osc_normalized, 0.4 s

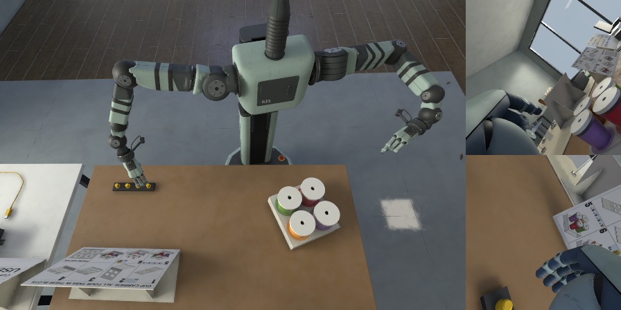R 211 -596 103, 0 1 -100, 96 28 0, 45, tips 13 10 104, 18 68 105, 3 69 105, -10 69 102. L 356 375 257, 29 -55 -78, -37 69 -63, 61, tips 13 11 103, 13 -89 104, 6 -36 62, -8 -34 56. Base. Camera 734 -228 1106, -48 4 -87, 17 98 -5

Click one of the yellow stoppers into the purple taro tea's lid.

[0.007, 0.000, -0.144, 0.000, 0.000, 0.000, -0.09, -0.003, -0.025, 0.000, 0.001, 0.014, 0.000, 0.000, -0.009, 0.000, 0.000, -0.002, 0.000, 0.001, -0.003, 0.001, 0.000, 0.000, 0.000, -0.50, 0.000, 0.000, 0.000, 0.000, 0.000, 0.000, 0.000, 0.000, 0.000, 0.000, 0.000, 0.000, 0.000, 0.000, 0.000]
